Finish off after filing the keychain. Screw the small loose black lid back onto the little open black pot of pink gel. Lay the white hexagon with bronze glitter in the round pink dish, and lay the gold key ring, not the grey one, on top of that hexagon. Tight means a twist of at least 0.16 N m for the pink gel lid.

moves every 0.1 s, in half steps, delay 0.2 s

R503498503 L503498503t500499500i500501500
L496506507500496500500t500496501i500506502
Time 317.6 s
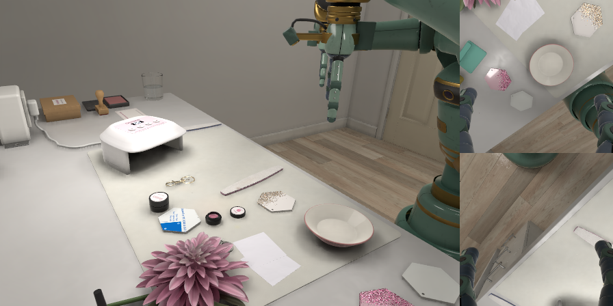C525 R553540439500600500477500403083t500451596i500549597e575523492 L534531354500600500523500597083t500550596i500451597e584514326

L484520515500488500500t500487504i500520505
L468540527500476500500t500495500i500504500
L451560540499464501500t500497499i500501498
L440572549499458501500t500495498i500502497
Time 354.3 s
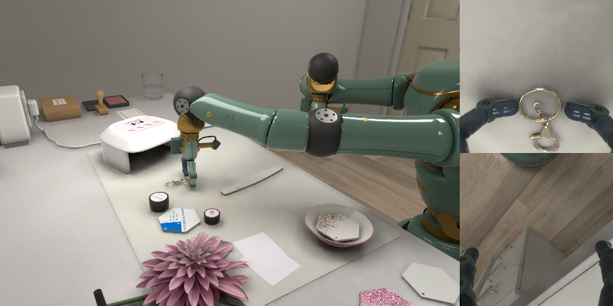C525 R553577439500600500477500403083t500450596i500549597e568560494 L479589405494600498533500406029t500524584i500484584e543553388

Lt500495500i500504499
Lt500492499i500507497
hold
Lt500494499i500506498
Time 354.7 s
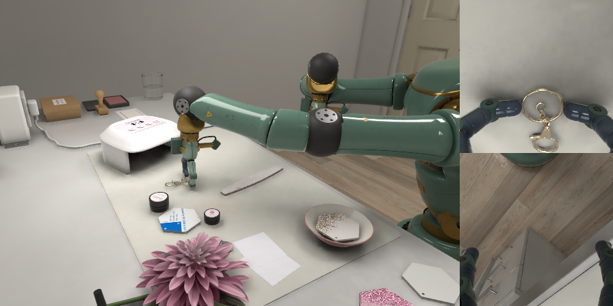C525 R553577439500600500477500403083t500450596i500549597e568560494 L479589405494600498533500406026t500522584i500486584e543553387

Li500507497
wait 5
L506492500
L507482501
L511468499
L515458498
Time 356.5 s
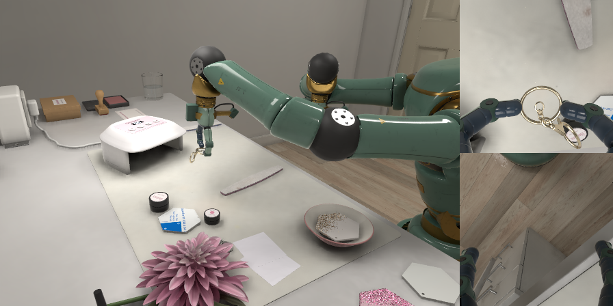C525 R553577439500600500477500403083t500450596i500549597e568560494 L492570399494600498529500404025t500521585i500486584e546548365

L583498449501516496500e546484415
L583498449501518496500e552492423
L582496450500518497500
L581498449500516497500
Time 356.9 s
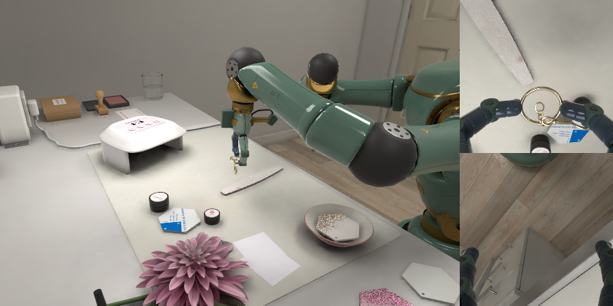C525 R553577439500600500477500403083t500450596i500549597e568560494 L510569387496600499516500401024t500521585i500486584e557546344

L581498449500516497500
L581496449500516497500
L581498449500516497500
L579500450500516497500
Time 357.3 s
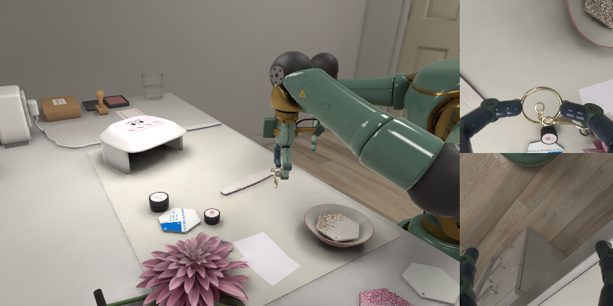C525 R553577439500600500477500403083t500450596i500549597e568560494 L528569375497600499503500400024t500521585i500486584e571548331

L574508453500516497500
L564520458500514497500
L544528472501508499500
L523532486501504499500t500494497i500506498
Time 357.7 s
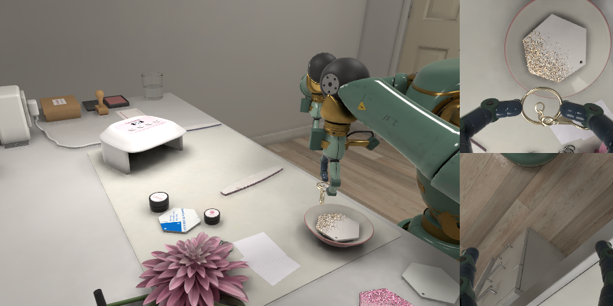C525 R553577439500600500477500403083t500450596i500549597e568560494 L544571364499600500491500400024t500521585i500486584e588550322

L510520495
hold
L503498503
hold
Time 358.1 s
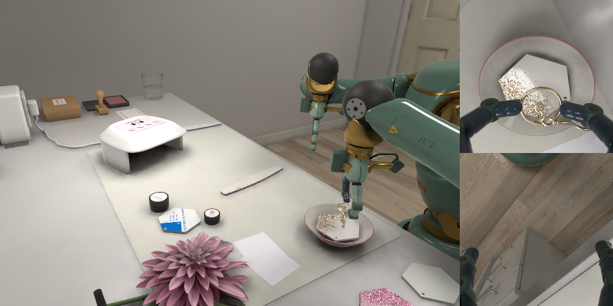C525 R553577439500600500477500403083t500450596i500549597e568560494 L549576361500600500488500401024t500521584i500485585e594551320

L501500501
L499512501
L499524501
L500524503499500501500
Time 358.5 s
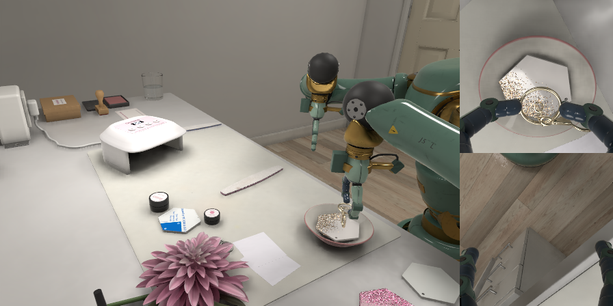C525 R553577439500600500477500403083t500450596i500549597e568560494 L549577361500600500488500401024t500521584i500485585e594551320

L503518503
L501514501
L501514501
L501512501
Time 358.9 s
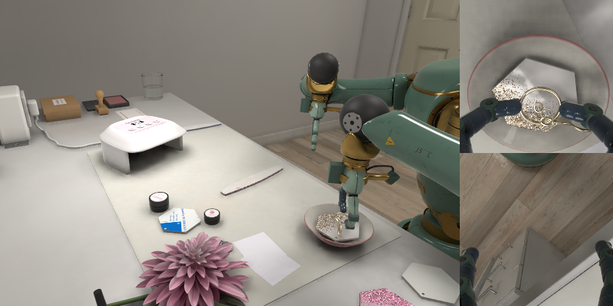C525 R553577439500600500477500403083t500450596i500549597e568560494 L548582361500600500488500401024t500520584i500485585e595551320

L501510501t500497499i500505498
Lt500499500i500502500
Lt500501500i500499500
Lt500503500i500496500
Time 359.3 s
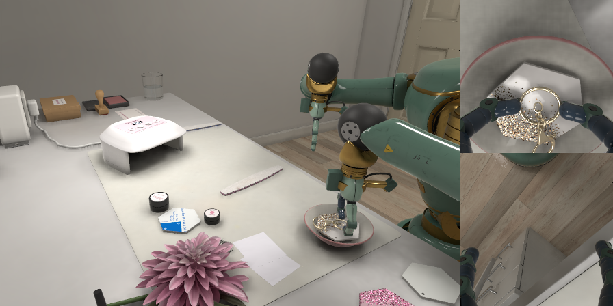C525 R553577439500600500477500403083t500450596i500549597e568560494 L548585362500600500488500401025t500520584i500485585e595552320

Lt500505500i500494500
Li500490500
Lt500501500i500491500
Li500492499
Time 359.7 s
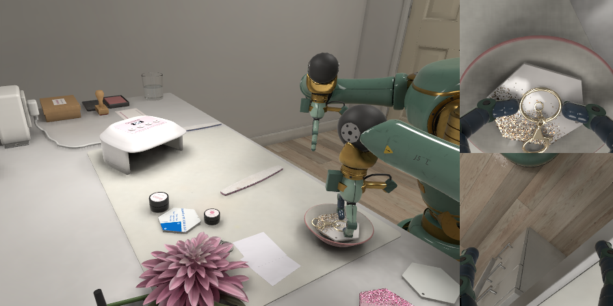C525 R553577439500600500477500403083t500450596i500549597e568560494 L548585362500600500488500401031t500524584i500482585e595552320

Li500494500
hold
Li500501500
Li500502501
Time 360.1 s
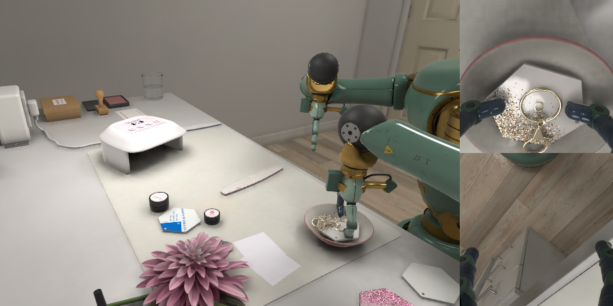C525 R553577439500600500477500403083t500450596i500549597e568560494 L548585362500600500488500401040t500524584i500473584e595552320

Li500503501
hold
Li500502500
hold
hold
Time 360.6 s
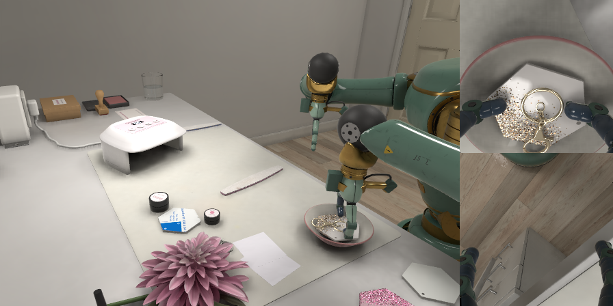C525 R553577439500600500477500403083t500450596i500549597e568560494 L548585362500600500488500401037t500524584i500476585e595552320

hold
hold
L500500503
hold
L501498501
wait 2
L503484500
L501468499
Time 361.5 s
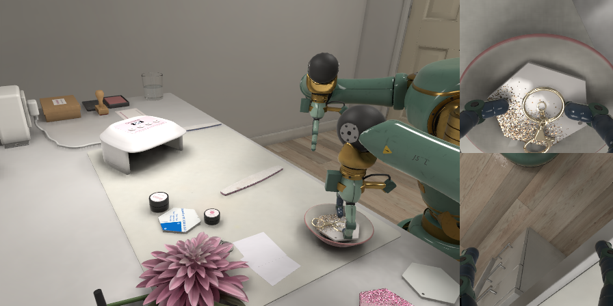C525 R553577439500600500477500403083t500450596i500549597e568560494 L548585362500600500488500401036t500524584i500477585e595552320

L500460497
L501454496t500503500i500496500
L505444494
L508438494
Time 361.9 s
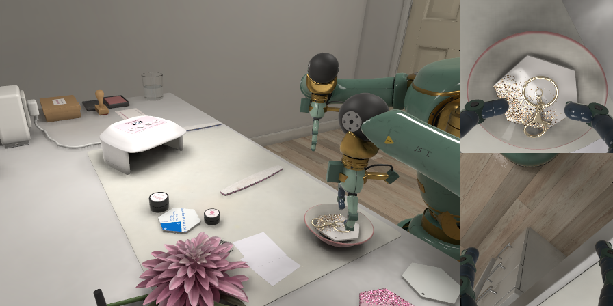C525 R553577439500600500477500403083t500450596i500549597e568560494 L548578361500600500488500401036t500524584i500477585e593551320

L507460498
L504486501
hold
hold
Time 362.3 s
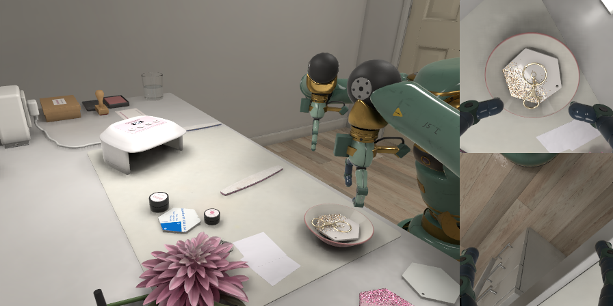C525 R553577439500600500477500403083t500450596i500549597e568560494 L549568360500600500488500401043t500527584i500473585e592550321

Le497498500
Le497498500
Le497498500
Le497500500
Le497500500
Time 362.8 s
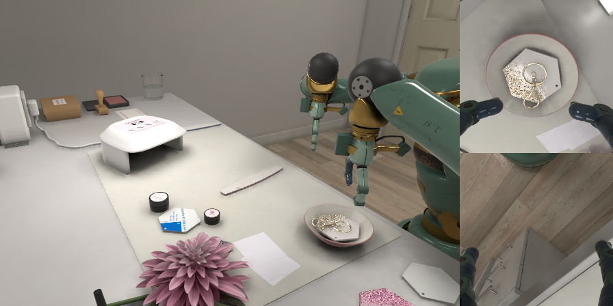C525 R553577439500600500477500403083t500450596i500549597e568560494 L549568360500600500488500401043t500527584i500473585e592550321

L503498500e497500500
Le497500500
Le496500502
Le496498502
Re499500499 Le544390507
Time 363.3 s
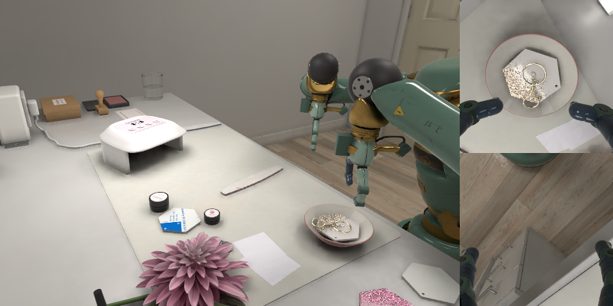C525 R553577439500600500477500403083t500450596i500549597e568560494 L549568360500600500488500401043t500527584i500473585e592550321

Le556356515
Le548326530
L494466516t500505504i500494504e532316545
L494438522e516342549
